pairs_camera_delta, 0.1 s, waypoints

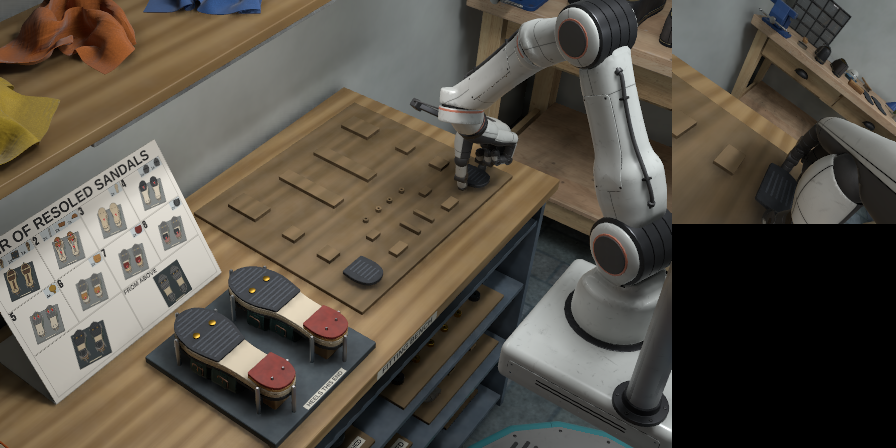R 307 -113 2086, -3 76 65, 63 -49 60, 37, tips 21 26 176, 22 106 178, 9 61 102, -14 57 90, -30 56 81. Base. Camera 2130, 2 -75 -66

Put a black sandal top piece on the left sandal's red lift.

position x=-1 y=-3 z=-4 grip=-16 thumb thumb_x=+1 thumb_y=+18 thumb_z=-3 index index_x=+2 index_y=-17 index_z=-3 middle middle_x=+0 middle_y=+0 middle_z=-3 ring ring_x=+0 ring_y=+0 ring_z=-2 little little_x=+1 little_y=+0 little_z=-2 | base forward=+0 left=+0 turn_left=+0.0
